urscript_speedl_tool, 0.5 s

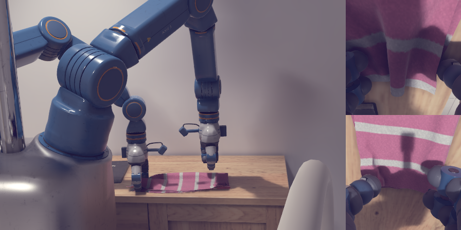R 91 418 1414, 0 100 2, 3 -2 100, 44, tips 0 -34 116, 15 33 117, -15 32 117. L -127 471 1416, 0 100 -3, -2 -3 -100, 69, tips 0 46 116, 15 -44 118, -16 -47 117. Camera 496, -1 19 98, 100 5 0

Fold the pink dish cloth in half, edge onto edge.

speedl(in_tool([0.000, 0.000, 0.000, 0.00, 0.00, 0.00]), a=5) # right
rq_move(156) # right
set_thumb([0.000, 0.000, 0.000]) # right
set_index([0.000, 0.000, 0.000]) # right
set_middle([0.000, 0.000, 0.000]) # right
speedl(in_tool([-0.001, 0.008, -0.016, -0.18, 0.00, 0.00]), a=5) # left
rq_move(31) # left
set_thumb([0.000, 0.032, -0.002]) # left
set_index([0.000, -0.031, -0.002]) # left
set_middle([0.001, -0.040, -0.004]) # left
